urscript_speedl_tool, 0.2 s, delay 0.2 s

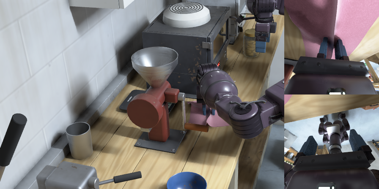R 427 801 1733, 0 100 0, 37 0 93, 94. L 188 1007 1582, 0 100 0, 100 0 -10, 24. Camera 1021, -4 50 87, 100 8 0

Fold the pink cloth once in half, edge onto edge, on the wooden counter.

speedl(in_tool([0.000, 0.000, 0.000, 0.00, 0.00, 0.00]), a=5) # right
rq_move(0) # right
speedl(in_tool([0.000, -0.002, 0.000, 0.00, 0.00, 0.00]), a=5) # left
rq_move(235) # left
